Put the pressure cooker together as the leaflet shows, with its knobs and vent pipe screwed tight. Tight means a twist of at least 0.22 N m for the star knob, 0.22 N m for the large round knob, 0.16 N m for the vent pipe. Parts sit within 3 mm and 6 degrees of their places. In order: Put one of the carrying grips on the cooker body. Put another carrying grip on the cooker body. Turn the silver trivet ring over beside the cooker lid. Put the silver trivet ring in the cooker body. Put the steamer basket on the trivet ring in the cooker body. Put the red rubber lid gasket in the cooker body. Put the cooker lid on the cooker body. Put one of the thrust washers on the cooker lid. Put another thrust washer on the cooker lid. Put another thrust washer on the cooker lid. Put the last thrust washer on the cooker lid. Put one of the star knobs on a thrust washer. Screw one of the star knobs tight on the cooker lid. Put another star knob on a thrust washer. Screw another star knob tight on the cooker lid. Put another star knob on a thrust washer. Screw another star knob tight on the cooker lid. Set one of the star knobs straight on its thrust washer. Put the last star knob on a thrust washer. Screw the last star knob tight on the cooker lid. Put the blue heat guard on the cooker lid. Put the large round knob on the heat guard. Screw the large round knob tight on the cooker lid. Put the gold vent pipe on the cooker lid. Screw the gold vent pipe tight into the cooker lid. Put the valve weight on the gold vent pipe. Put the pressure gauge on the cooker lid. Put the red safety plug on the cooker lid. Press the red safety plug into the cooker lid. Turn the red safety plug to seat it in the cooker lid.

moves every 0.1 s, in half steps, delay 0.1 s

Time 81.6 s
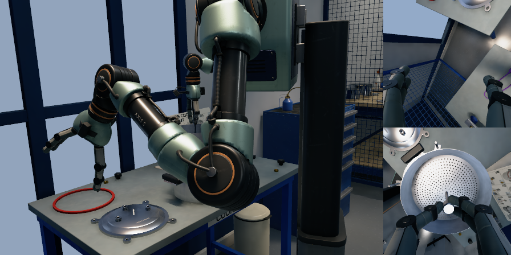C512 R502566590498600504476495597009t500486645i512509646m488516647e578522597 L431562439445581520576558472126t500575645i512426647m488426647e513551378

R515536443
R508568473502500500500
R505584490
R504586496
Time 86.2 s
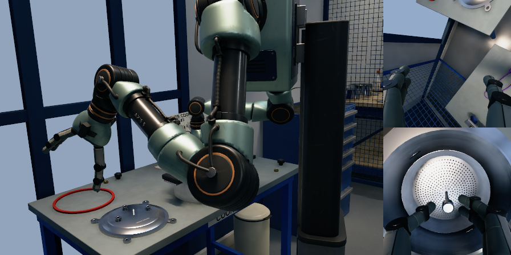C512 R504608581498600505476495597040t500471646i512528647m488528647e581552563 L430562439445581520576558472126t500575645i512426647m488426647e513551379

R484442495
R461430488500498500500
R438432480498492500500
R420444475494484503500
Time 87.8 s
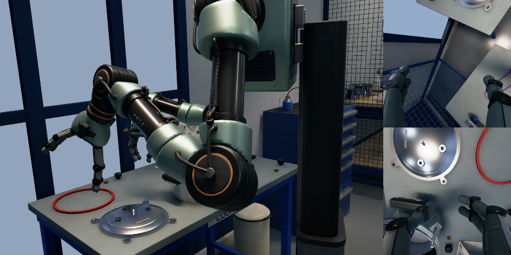C512 R450598565499600500415500553040t500471646i512528647m488528647e523552539 L430562439445581520576558472126t500575645i512426647m488426647e513550378

R506524501
R502510500
hold
hold
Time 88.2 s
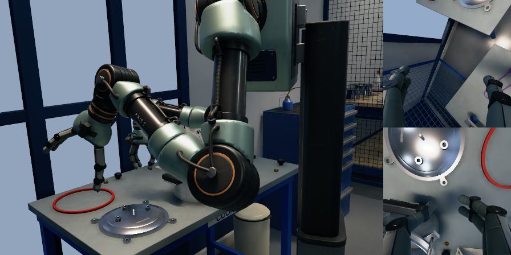C512 R450604565499600499414499550040t500471646i512528647m488528647e524553539 L431562439445581520576559472126t500575645i512426647m488426647e513550378

hold
hold
hold
R504498500
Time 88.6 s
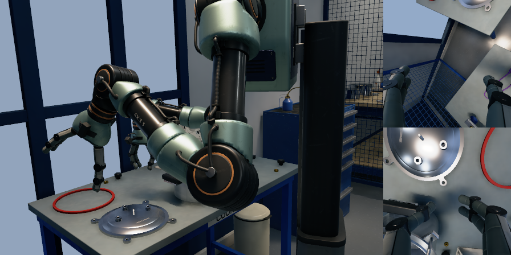C512 R450604566499600499414499550040t500471646i512528647m488528647e524553539 L430562439445581520576558472126t500575645i512426647m488426647e513550378

hold
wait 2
Rt500498501i500503501m500502501
Rt500487504i500514503m500513503
Rt500474504i500527503m500529503
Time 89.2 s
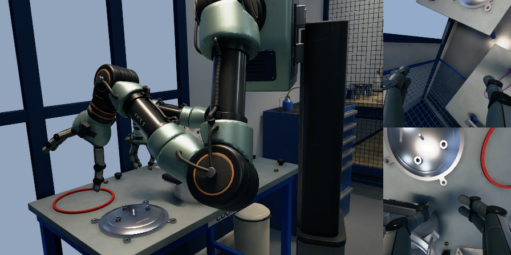C512 R450604566499600499414499550041t500470646i512528647m488528647e524553539 L430562439445581520576558472126t500575645i512426647m488426647e513550378

Rt500464500i500538500m500535500
Rt500467496i500529498m500532497
Rt500480496i500520496m500520496
Rt500491497
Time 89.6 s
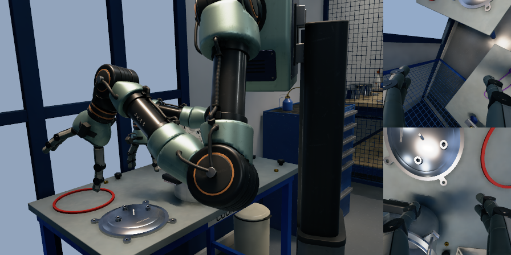C512 R450604566499600500414499550113t500434648i512565649m488564649e524553539 L430562439445581520576558472126t500575645i512426647m488426647e513550378

Rt500496499
Rt500498499
B502497504
B510488517
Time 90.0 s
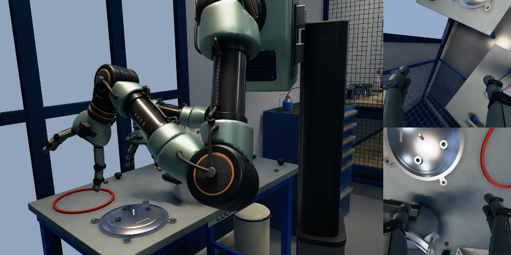C512 R450604566499600500414499550126t500425646i512573647m488573647e524553539 L430562439445581520576558472126t500575645i512426647m488426647e513550378

B521476534
B531466549
B536461556
B537459557
